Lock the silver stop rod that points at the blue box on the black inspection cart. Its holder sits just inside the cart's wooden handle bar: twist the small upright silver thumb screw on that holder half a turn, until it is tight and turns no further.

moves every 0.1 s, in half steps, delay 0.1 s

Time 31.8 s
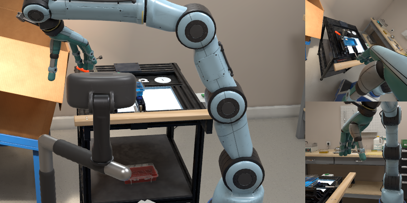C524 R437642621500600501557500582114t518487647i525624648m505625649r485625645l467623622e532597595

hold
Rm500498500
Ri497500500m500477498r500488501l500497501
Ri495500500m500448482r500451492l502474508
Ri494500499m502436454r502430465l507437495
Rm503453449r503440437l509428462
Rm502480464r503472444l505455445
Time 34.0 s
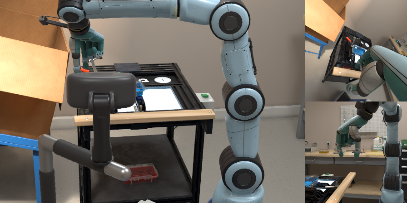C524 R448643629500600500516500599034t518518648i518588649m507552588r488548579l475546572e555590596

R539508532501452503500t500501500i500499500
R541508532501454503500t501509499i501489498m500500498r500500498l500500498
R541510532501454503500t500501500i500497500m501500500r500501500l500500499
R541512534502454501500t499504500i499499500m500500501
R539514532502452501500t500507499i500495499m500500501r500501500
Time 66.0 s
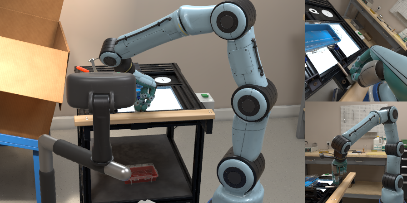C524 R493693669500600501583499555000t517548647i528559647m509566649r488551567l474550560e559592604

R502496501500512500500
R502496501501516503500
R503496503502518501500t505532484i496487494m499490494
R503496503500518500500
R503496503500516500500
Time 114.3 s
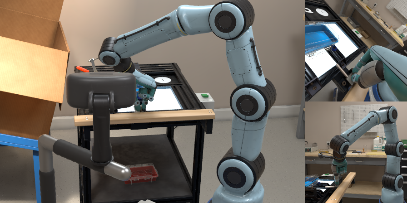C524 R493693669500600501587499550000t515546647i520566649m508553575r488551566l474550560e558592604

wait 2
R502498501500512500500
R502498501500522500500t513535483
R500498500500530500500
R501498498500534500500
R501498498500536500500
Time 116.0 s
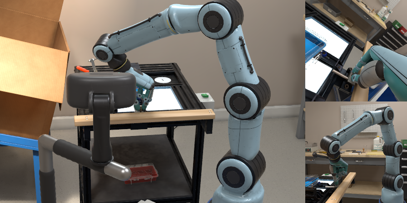C524 R494693669501600501599499513000t515546647i519566649m508553574r488551566l474550560e551594610

R499496504499550502500i507469484
R500496504499548502500
R500496504500536500500
R500496504500522500500
hold
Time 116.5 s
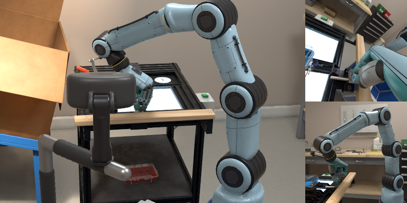C524 R494693669501600500598499483000t515546647i519566649m508553574r488551566l474550560e548595614

hold
Rt518536482
hold
R500496506500502500500
R502496507502510501500
R502496507502522501500
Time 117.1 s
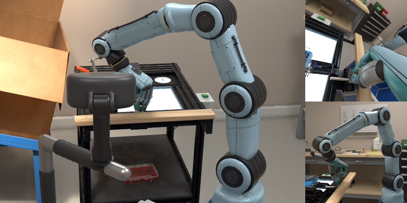C524 R494693669501600500598499480000t516546647i519566649m508553574r488551566l474550560e547596615

R504496508502530501500
R503496510500532500500
R504496508500524500500
Rt519536481
hold
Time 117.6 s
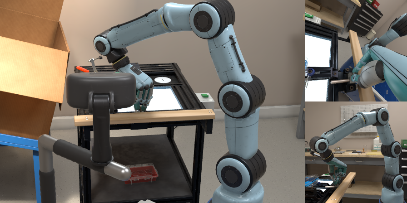C524 R494693669501600500593499464000t515546647i519566649m508553574r488551566l474550560e546596617

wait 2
Rt511519493i503484494
Rt500500501i500499500
Rt500499500i500501500
hold
R501498503t501501499i500500499
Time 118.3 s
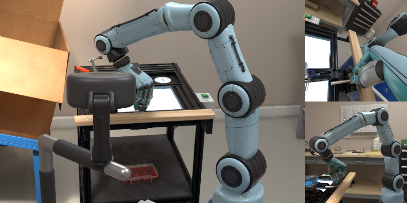C524 R494692670501600500593499462000t514543648i519567649m508553574r488551566l474550560e546596617

Rt501501499i500501499
Rt501497499i499505500m500500501r500500501l500500501
Rt502491499i498511500m500500502r500499502l500499502
Rt503487500i499513501m500499509r500497507l501498506
Rt502488501i499512501m500499506r500498504l501498504
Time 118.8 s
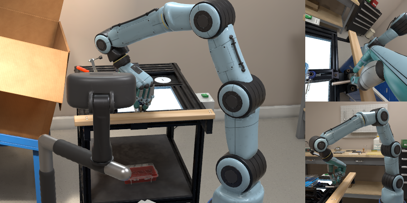C524 R494692670501600500592499462006t516539647i518572649m508553575r488551567l474549561e546596617

Rt501490501i500510500m500497506r500498508l501497504
Rt500490501i500510500m500498505l501498504
Rt500490500i500511500r500499505
Rt500489500i500511500m500502504
Rt500489500i500512500r500500501l500501501
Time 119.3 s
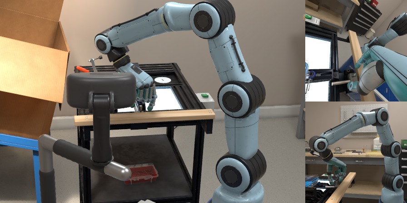C524 R494692670501600500593499462031t517522648i518590649m508550586r488548577l475545569e546596617

Rt500488500i500514500m500501502r500500501l500501501
Rt500488500i500517499l500501501
Rt500490500i500517499l500500501
Ri500507500
Ri500498501
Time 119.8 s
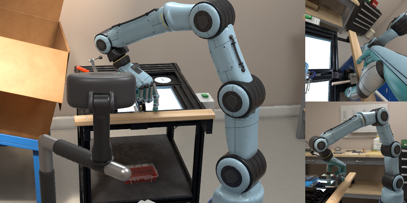C524 R494692670501600500593499462060t517504648i518613649m508551588r488548579l474546570e546596617

Ri500493501
R499500497i500495500
hold
R498500495
R498500495
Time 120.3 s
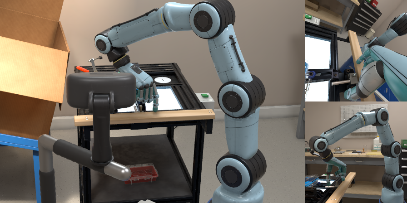C524 R494692670501600500592499462061t517501648i518610649m508551588r488548579l474546570e546596617

hold
R501498498
R500492500
R500484500
R499476502
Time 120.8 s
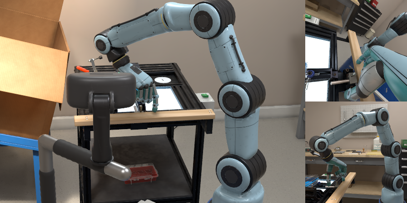C524 R494692669501600500593499462061t517501648i518609649m508551588r488548579l474546570e546596617

R500468500
R500460500
R500454500500498500500
R500450500500496500500
R501450498500494500500
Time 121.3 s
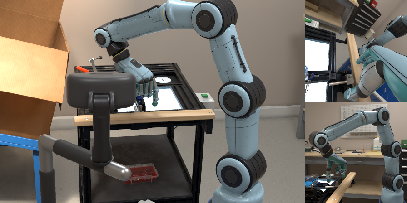C524 R494685669501600500593499462061t517501648i518609649m508551588r488548579l474546570e548595616

R500452496500494500500
R498452493500494500500
R498450493500494500500
R500448489500492500500
R500450487500490500500
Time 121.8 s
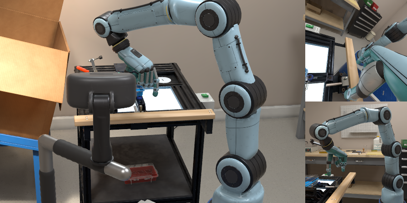C524 R494676669501600500594500466061t517501648i518609649m508551588r488548579l474546570e550594614

R499452485500490500500
R499452485500488500500
R500452483500488500500
R501450481500488500500
R500450477500486500500
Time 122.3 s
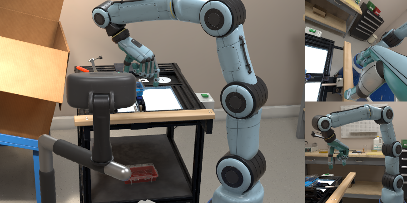C524 R493666666500600500596500473061t517501648i518609649m508551588r488548579l474546570e553593610

R502450473500486500500
R501454475500486500500
R501464479500488500500
R500472483
R501480485500494500500e507488492
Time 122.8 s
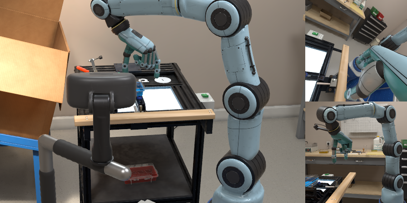C524 R494656661500600500598500482061t517501648i518609649m508551588r488548579l474546570e557591607

R500484487500494500500
R500488487500492500500
hold
hold
hold
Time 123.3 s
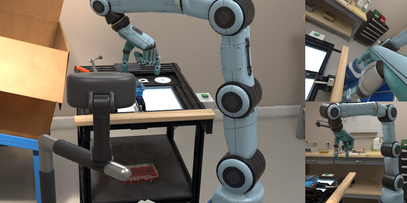C524 R494653659500600501599500487061t517501648i518609649m508551588r488548579l474546570e558590605

hold
hold
hold
hold
hold
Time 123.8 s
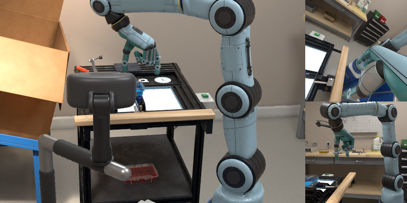C524 R494653659500600501599500487061t517501648i518609649m508551588r488548579l474546570e558590605

hold
hold
hold
hold
hold
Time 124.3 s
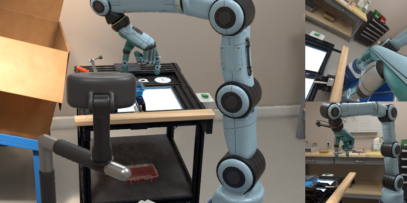C524 R494653659500600501599500487061t517501648i518609649m508551588r488548579l474546570e558590605

done
